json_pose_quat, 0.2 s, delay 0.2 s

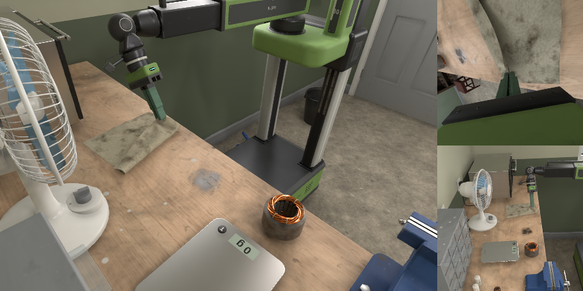R 745 69 44, -6 48 -88, 11 -87 -48, 2. Camera 1135 706 498, -56 -56 -61, -72 69 3
{"arm": {"position": [0.745, 0.069, 0.044], "rotation": [0.249, -0.967, -0.059, 0.014], "gripper": 0.002}}

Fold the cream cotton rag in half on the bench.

{"arm": {"position": [0.737, -0.003, 0.041], "rotation": [0.240, -0.969, -0.058, 0.016], "gripper": 0.001}}
